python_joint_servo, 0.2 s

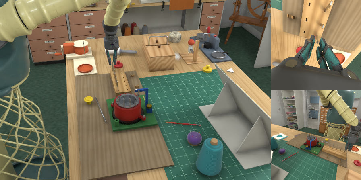R joints 109 7 47 104 -77 -48 5, 637 98 107, 0 0 -100, -98 18 1, 16. Torso joints 844. Base. Camera 218 -1276 919, 31 75 -58, 92 -38 0
arm.servo_j([1.899, 0.122, 0.825, 1.816, -1.344, -0.831, 0.084])
arm.gripper.move(0.016)
torso.move(0.844)
base.move(0.000, 0.000, 0.000)

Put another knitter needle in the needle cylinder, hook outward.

arm.servo_j([1.897, 0.119, 0.822, 1.814, -1.348, -0.827, 0.087])
